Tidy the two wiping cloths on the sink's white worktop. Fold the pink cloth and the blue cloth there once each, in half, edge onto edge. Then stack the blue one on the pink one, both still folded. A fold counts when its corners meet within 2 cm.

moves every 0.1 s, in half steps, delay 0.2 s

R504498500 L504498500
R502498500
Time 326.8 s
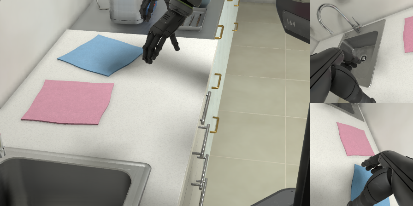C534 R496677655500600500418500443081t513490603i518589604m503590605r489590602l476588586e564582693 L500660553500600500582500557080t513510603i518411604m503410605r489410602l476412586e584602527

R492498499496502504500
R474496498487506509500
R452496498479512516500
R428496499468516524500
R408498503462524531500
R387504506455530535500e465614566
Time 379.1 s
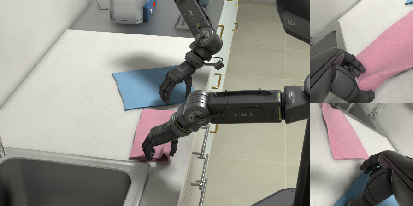C534 R511719590487599493416485448066t513500605i518579605m504579605r490579602l477579590e518651674 L500719521500599512599502485037t513486604i518437605m503436606r490436602l477433592e596663504

L500498502t500496500i500505500m500506500r500505500l500505500
L498500502t500495500i500505500m500506500r500505500l500505500
L498500502t500495500i500505500m500506500r500505500l500505500
Rt499502501 Lt500495500i500505500m500506500r500505500l500505500
L500500502t500494500i500505500m500506499r500505500l500505500
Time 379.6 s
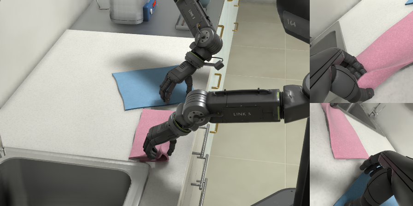C534 R511719590487599493416485448066t513500604i518579605m504579605r490579602l477579590e518651674 L499718522500599512599502485025t513482605i518445605m503443606r490444602l476441592e595663505

Lt499494500i500505500m500507499r500505500l500505500
Lt499493500i500506500m500506500r500505500l501505500
Lt500492500i500506500m500505500r500505500l501506500
Lt500491499i500507499m500506499r500505500l500505500
Lt500494498i500508498m500507499r500505500l500505500
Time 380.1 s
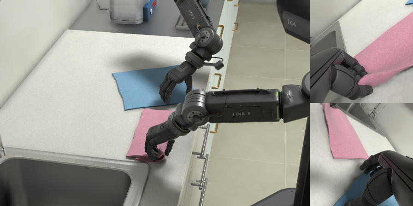C534 R511719590487599493416485448066t513500605i518579605m504579605r490579602l477579590e518651674 L499718522500599512599502485012t513477605i518451606m503452606r490452602l477449592e595663506

Lt500495498i500509498r500506500l500505500
Lm500506499r500505500l500506500
Lm500505499l500505500
Lt502477493i498508496m501505497
Lt504462483i497516492m501509494
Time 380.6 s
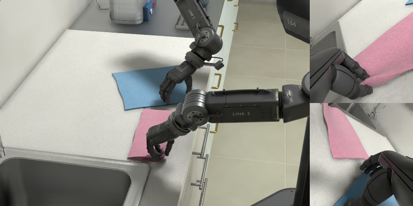C534 R511719590487599493416485448066t513500605i518579605m504579605r490579602l477579590e518651674 L499718522500599512599502485007t512478606i519458606m503458606r490460603l476457592e595663506

Lt506455475i497520489m501511493
hold
Lr500502499
Li497521488m500513493
Lt506457475
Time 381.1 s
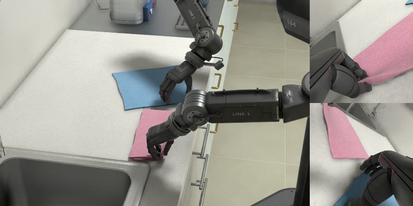C534 R511719590487599493416485448066t513500605i518579605m504579605r490579602l477579590e518651674 L499719522500599512599502485001t513473605i518460605m505459606r489459603l477460592e595663506

L504498500501500508500
L508496499502500520500
L512494499505498535500m502514492
L516492497507498545500
Rt500502500 L520494498508500549500m502514492
L524496498508500551500i497522487
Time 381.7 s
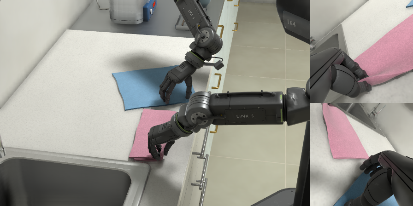C534 R511719590487599493416485448066t513500605i518579605m504579605r490579602l477579590e518651674 L499718522492599513598510485001t513473605i518459605m503458606r488459604l477460592e598665503

L524500500508500553500
L526502500508500551500
L522504500507500543500
L516504499504500528500
hold
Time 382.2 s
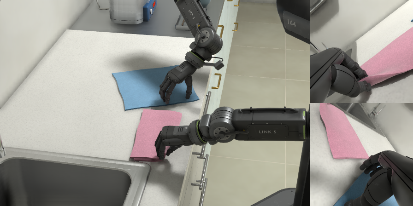C534 R511719590487599493416485448066t513500604i518579605m504579605r490579602l477579590e518651674 L502717522461590518590541487001t513472605i518459605m503458606r488459604l477460592e612674498

hold
hold
hold
hold
hold
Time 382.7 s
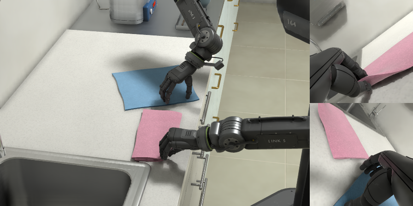C534 R511719590487599493416485448066t513500604i518579605m504579605r490579602l477579590e518651674 L503718521450585519584552488001t513472605i518459605m503458606r488458604l477460592e616676498

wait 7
L502496502t506460476i497521488m502513492r501502498l500499500
L504494502t503473488i499509495m501504496r500496499l498493501
Lt501495497i500492499m501491498r500488499l499485501
Lt500508500i499485500m501486499r501486499l501482500
L504496500t500510500i499485500m500486499r501491499
L506496500500500498500t500510501i499489500r501493499l501494499
L510496501498500494500t500504500i500497500m500497500l500498499
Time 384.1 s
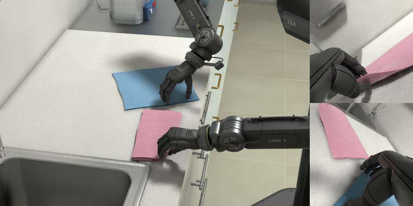C534 R511719590487599493416485448066t513500604i518579605m504579605r490579602l477579590e518651674 L503717522450585519584552488008t513471604i518451605m503450605r488448603l476447593e616677498

L512496501499500488500
L516496499497500484500t500499500l500499500
L520498498498500480500m500501500
L522496498496500476500
L522498498496500474500
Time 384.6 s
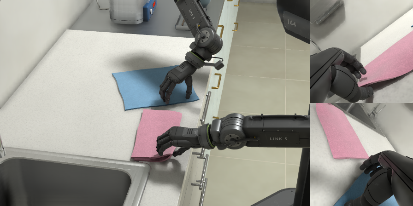C534 R511719590487599493416485448066t513500604i518579605m504579605r490579602l477579590e518651674 L505717521454587519587548487026t513480604i517442605m503441605r489441602l477440592e617676497

L518496499498500480500
hold
L506498500
hold
hold
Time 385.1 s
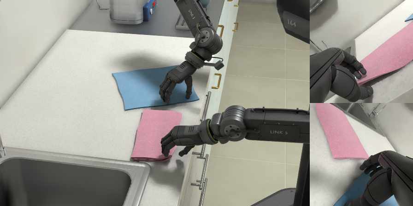C534 R511719590487599493416485448066t513500604i518579605m504579605r490579602l477579590e518651674 L509717521467593517593535486024t513479605i518442605m503442605r489441602l477440592e617674495

Rt500502501 L498502502497500484500
L494504502494502469500e458468505
L492506501493502457500
L490508501493500453500
L492508503493500457500
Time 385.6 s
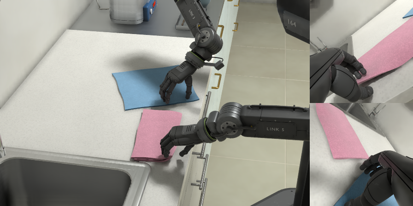C534 R511719590487599493416485448066t512500605i518579605m504579605r490579602l477579590e518651674 L509718521476596516595526486024t513479605i518442605m503442605r489441602l477440592e615672496

L494508504495500464500
L496506502496500474500
hold
Rt500501500 L500492500
L502480502498500498500
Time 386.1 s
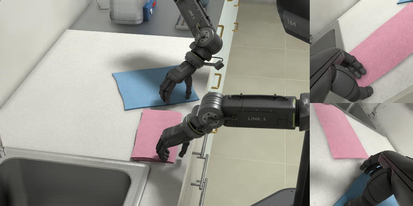C534 R511719590487599493416485448066t513500605i518579605m504579605r490579602l477579590e518651674 L508719521501599512599501485024t513479605i518442605m503442605r489441602l477440592e604666499

L503456510
L507438517
Rt500502499 L507444515
L505464510
hold
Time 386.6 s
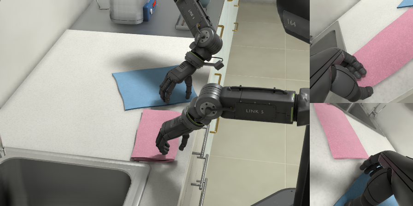C534 R511719590487599493416485448066t513500605i518579605m504579605r490579602l477579590e518651674 L508713522502599512599500485024t513479605i518442605m503442605r489441602l477440592e603664498

hold
hold
hold
R497484508498504500500t500501501 L496496528502496500500t500503500i500497500m500497500r500498500l500497500
R493468516498506498500 L492496560504492502500t500509500i500492500m500491500r500492500l500492500
R482460533496512496500t499500501 L485494595506486502500t500514500i500487500m500486500r500487501l500487500e470502524
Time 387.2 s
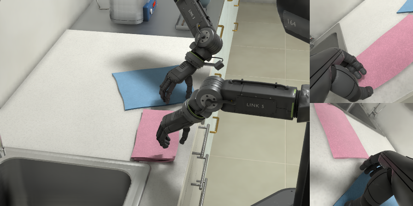C534 R511719590487599493416485448065t513501604i518579605m504579605r490579602l477579590e518651674 L509710523502599512599499485024t513479605i518442605m503442605r489441602l477440592e603662498

R474460550496514494500t500499500 L481492619508482503500t500517500i500484500m500484500r500485501l501487499
R465468570494516494500 L480490633508480503500t500513500i500487500m500488500r500487500l501491498
R456474583494516494500 L480494639508478503500
R449482592497518492500 L478496639508478503500l500497499
R447486596497518492500 L478496637508478505500l499497499
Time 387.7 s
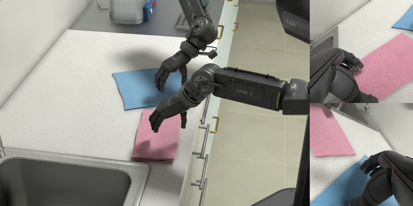C534 R507713598490599491412487455066t513500605i518579605m504579605r490579602l477579590e521647682 L505709542500599516600501495062t513498605i518423605m503423605r489423602l477423591e598663502

R447492594497518492500 L478496633510478505500
R449498592497516492500 L480498631510478505500
R451506591497516492500 L480498629510478505500e447510586
R453512589496516494500 L480504629508480503500e447494586
R456518585496516494500 L481518623506482502500e451492589
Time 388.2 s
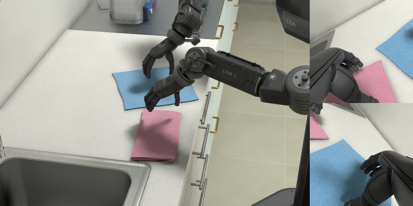C534 R496711616495599489406491466066t513500605i518579605m504579605r490579602l477579590e533642697 L500709569496598521599502510066t513500605i518421605m503422605r489421602l476420590e588667516

R458522577496514494500 L484532611506486502500e461504591
R465524566498512494500 L487540593504488502500e473514586
R472522554498510496500 L490540575e484518575
R483516535 L494528550502494502500e490512553
hold
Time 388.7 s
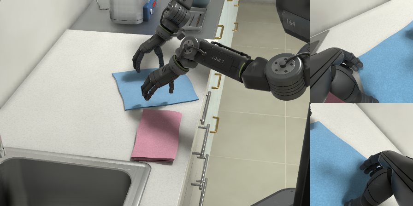C534 R488715631498599487403495475066t513500605i518579605m504579605r490579602l477579590e540639704 L496714591492597524598503521066t513500605i518421605m503422605r489421602l476420590e580668532

hold
hold
hold
hold
hold
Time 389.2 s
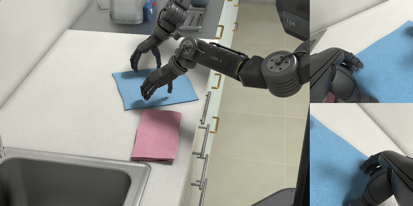C534 R486717635499599487403496477066t513500605i518579605m504579605r490579602l477579590e541639705 L495716596491597525597503523066t513500605i518421605m503422605r489421602l476420590e579669539

L504498498
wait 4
R500502502t500498500i500502500m500502500r500502500l500502499 L502504502t500502500i500498500m500498500r500498500l500498500
R498510506500500498500 L497512508500500502500
R495516508 L495520512m500498500
R498520506 L495522510
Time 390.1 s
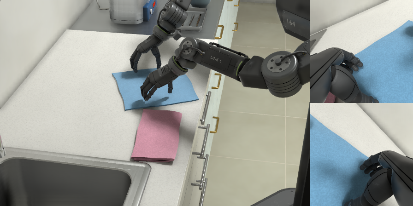C534 R486717635499599487403496477068t513499605i518580605m504580605r490580602l477579590e541639705 L495717596491597524597503523068t513501605i518420605m503421605r489420602l476418589e579669539

R500518502 L500518506
R502514500 L502514504
R504510498
R504510498
R502508500
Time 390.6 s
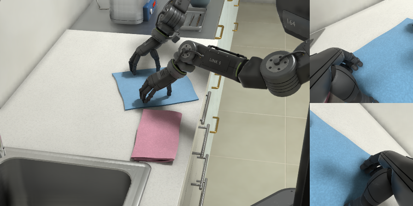C534 R485720636500599487403497477070t512498604i518580605m504580605r490581602l477579590e540640704 L494720597490597524597504523070t513502605i518419605m503419605r489419602l477420590e579671542

R502506500 Lr500501500
hold
hold
Rt501503500i500496500m500497500r500497500l500497501 Lt500498500i500502500m500503500r500504500l500503501
R502504500t501505500i500494500m500495500r500495500l500494502 L502504500t500496500i500505500m500505500r500506500l500505502
Rt501506500i500494500m500495500r500495500 Lt500495500m500505500l500506501
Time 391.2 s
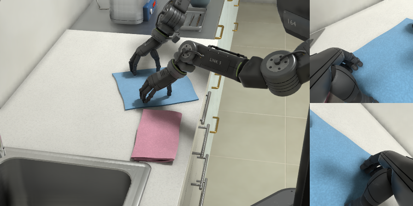C534 R485720635500599487403497477069t512498604i518580605m504581605r490581602l477579590e540640704 L494720597490597524597504523070t512502605i518420605m503419605r489419602l477420590e579671542

Rt501507500i500494500m500495500r500495500l499496500 L502504498500498500500i500505500m500505500r500506501l500505500
Rt500507500i500494500m500495500r500495500l499499499 Lt500494500i500505500m500505500r500506501l500504500
Rt500507500i500494500m500495500r500495500l499501499 L500506498t500494500i500505500m500505500l500505500
Rt500508500i500494500m500495500r500495500l499502498 Lt500494500i500505500m500505500r500505500l500505500
Ri500495500m500495500r500495500 Lt500494500i500505500m500505500r500505500l500504500
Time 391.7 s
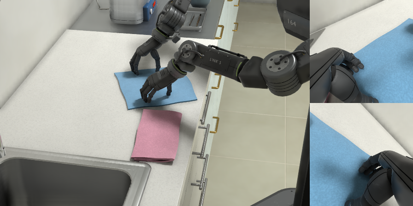C534 R485720636500599487403497477057t513503604i518570605m504575605r490573602l478568593e540640704 L495720597490597524597504523059t513499604i518427605m503426605r490425602l477430592e579671542

Rt500508500i500495500m500495500r500495500 Lt500493500i500505500m500505500r500505500l500505500
R500506500t500507501i500495501m500495501r500495500l500498499 Lt500493500i500505500m500505500r500505500l500505500
Rt500507501m500495501r500495500l500495500 Lt499493500i500505500m500505500r500505500l500505500
Ri500495500m500495500r500495500l500494500 Li500505500m500505500r499505500l500505500
R502504500i500493499m500495500r500495500l500494500 Lt499494500i500505500m500505500r499505500l500505500
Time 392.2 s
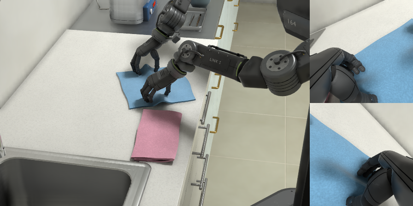C534 R485720635500599487403497477045t513508604i518562606m504569605r490565602l477568591e540640704 L494720597490597524597504523047t513493604i518435605m504431605r490430602l477438592e579671542

Ri500493500m500495500r500495500l500494500 Lt499494500i500505500m500505500r500505500l500505500
Rt500505500i500495500m500495500r500495500l500494500 Lt499494500i500505500r500505500l500505500
R500506500t500506500i500495500m500495500r500495500l500495500 Li500505500m500505500l500505500
Ri500494500m500495500r500495500l500495500 Lt499495500i500506500r500504500l500505500
R500504500t500506500i500494500m500495500r500495500l500495500 Lt499495500i500506500m500505500r499504500l500505500
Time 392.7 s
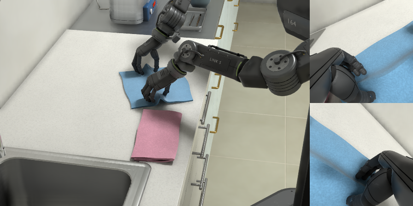C534 R485720635500599487403497477035t513510605i518554606m504561605r490557602l477559592e540640704 L494720597490597524597504523035t513487604i517443605m504435605r490436602l477446592e579671543

Rt499507500i500494500m500495500r500495500l500495500 Lt500495500i500506500m500505500r499504500l500505500
Rt499507500i500493500m500495500r500495500l500495500 Lt500495500i500506500m500505500r499504500l500505500
Rt499507500i500493499m499495500r500495500l500495500 Lt499495500i500506500m500505500r500504501l500505500
Rt499508500i500492498m499495500r500495500l500495500 Lt499495500i500507499m500505500r500504501l500506500
Rt500508500i500494498m500495500r500495500l501495500 L504506498t499495500i500507499m500505500r500504500l500506500
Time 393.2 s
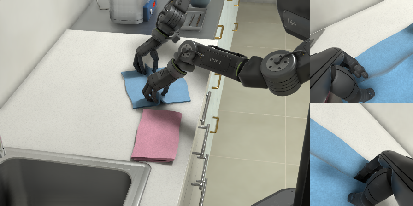C534 R485720635500599487403497477023t513515605i518546606m504554605r490550602l476551592e540640704 L494720597490597524597504523024t514483604i518451606m503440605r490441602l477454592e579671543

R502506502t500509500m500495500r500495500l501495500 Lt499495500i500506499m500505500r500505500
Rt500509499m500495500r500495500l500495500 Lt499495500i500505499m500505500r500505500
Rt499504499m500495500r500495500l500495500 Lt499494500i500505499m500505500r500504500
R500504500m500494500r500495500l500496500 Lt499494500m500505500r500505500
Rm500496499 Lt499498500m500505500
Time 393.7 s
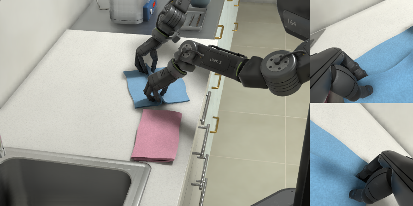C534 R485720636500599487403497477011t513520605i518540605m503547606r490542602l477543592e540640704 L494720597490597524597504523012t513478605i518459605m503447605r490447602l476460592e579671542

Rt501520495i499495498m500497498 Lm500506500r500505500
R502506500t503535487i498487494m501493496 Lm500506500r500505500
Rt505544477i497481489m501491494 L502506498t500489498i499503499m500502499r500507500l500498500
R502504500t505540478i497479488m501492495 Lt502473490i498511495m500506496r500509500
Rt505540478i497479488m501491496 Lt504460481i497519490m500510495r500509497l500499500
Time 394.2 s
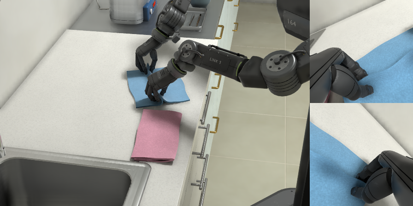C534 R485720636500599487403497477002t513526604i518540605m504541604r490539603l477540592e540640704 L494720597490597524597504523010t514478605i518459605m503451606r490452603l476460592e579671542

Lt505458476i498523487m501510495r501508496
Rt505540477i497477487m500490495 L502508498m501506497r501509496
Rt505540477i496477486 Lt505459476i497523487m500504498r501508496l500501500
Rm502491495
Rm500490495 Li497524487m500505498
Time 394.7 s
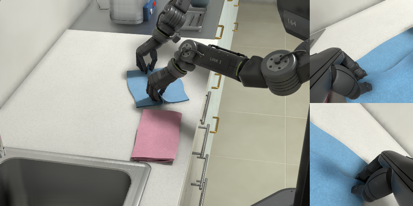C534 R485720636499599487403496477000t513528604i518541605m504540604r490538603l477540592e540640704 L495720598490597524597504523002t514473604i517458605m504459602r489456602l477459592e579671542

Lt505459476r501503499
Li496524486m501507497
Lt505458476
R502502500 L502502496
R502484500502500500500 L502482496
R502460500 L502460494500500498500
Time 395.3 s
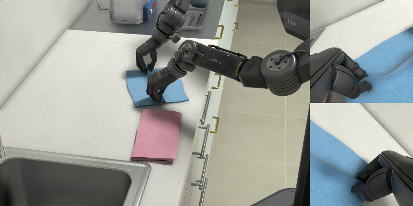C534 R485720636499599487403496477000t513528604i518541605m503540604r490538602l477540592e540640704 L495720598490596524597504523002t514473605i518459605m504458603r490459601l476460592e579671542

R500430502502498500500 L500430494m501508496
R500406502 L500408496e481448481
R494394500500500504500 L492396493500500504500e477432480
R484394497497500508500 L482396493497502508500e477430486
R476410494497502510500 L475412492497502510500m497507497e480440497
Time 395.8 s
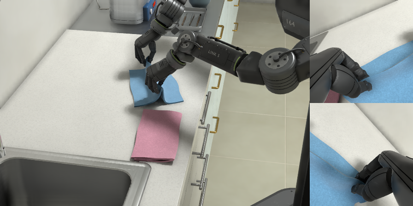C534 R484710636499599488403497476000t514528604i518541605m503540605r490538602l477540592e543638706 L494710597491597524597503524001t514472605i518458605m507458603r490459601l476460592e578667540

R475430492497500510500 L473430492497502508500e484450503
R482454495 L480456495e490464503
L490474495500500504500t505458475m501508496
hold
L504494498500500502500
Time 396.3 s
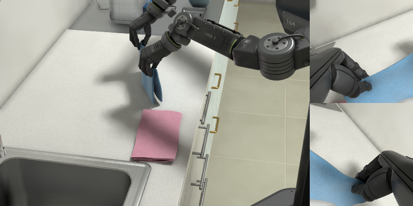C534 R480696635494599487403491477000t514529604i519542605m503540605r490538602l477540592e546637708 L489696596487596523597508523002t514472605i518458605m503458604r490459601l476460592e574656538

L504498498
hold
hold
hold
hold
